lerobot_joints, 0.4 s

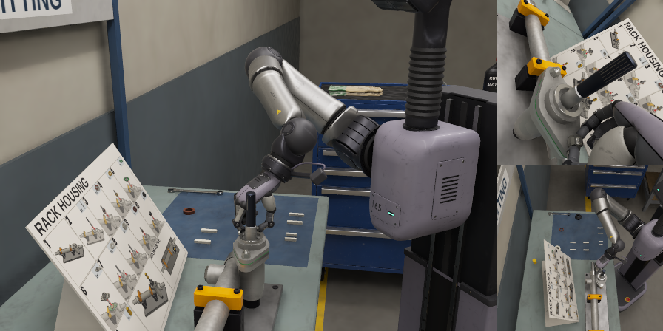R joints 140 44 58 141 -102 -70 99, 387 -56 136, 0 0 -100, 100 -4 0, 5, tips 14 26 90, 15 50 92, 6 36 62, -9 33 55. Torso joints 734. Base. Camera 782 759 572, -41 -86 -31, -90 43 -1
{"j1.pos": 140.2, "j2.pos": 43.5, "j3.pos": 57.8, "j4.pos": 140.6, "j5.pos": -102.1, "j6.pos": -69.6, "j7.pos": 98.7, "grip.pos": 6, "thumb_x.pos": 14.2, "thumb_y.pos": 25.6, "thumb_z.pos": 90.3, "index_x.pos": 15.0, "index_y.pos": 50.3, "index_z.pos": 91.6, "middle_x.pos": 5.6, "middle_y.pos": 36.0, "middle_z.pos": 61.8, "ring_x.pos": -8.7, "ring_y.pos": 33.5, "ring_z.pos": 54.9, "t1.pos": 734.0, "forward.pos": 0.0, "left.pos": 0.0, "turn_left.pos": 0.0}

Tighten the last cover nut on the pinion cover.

{"j1.pos": 140.2, "j2.pos": 43.4, "j3.pos": 57.9, "j4.pos": 140.5, "j5.pos": -102.0, "j6.pos": -69.6, "j7.pos": 98.6, "grip.pos": 0, "thumb_x.pos": 14.2, "thumb_y.pos": 27.1, "thumb_z.pos": 89.7, "index_x.pos": 15.2, "index_y.pos": 46.4, "index_z.pos": 91.2, "middle_x.pos": 5.6, "middle_y.pos": 36.4, "middle_z.pos": 61.5, "ring_x.pos": -8.4, "ring_y.pos": 33.4, "ring_z.pos": 54.3, "t1.pos": 733.9, "forward.pos": -0.1, "left.pos": 0.1, "turn_left.pos": 0.0}
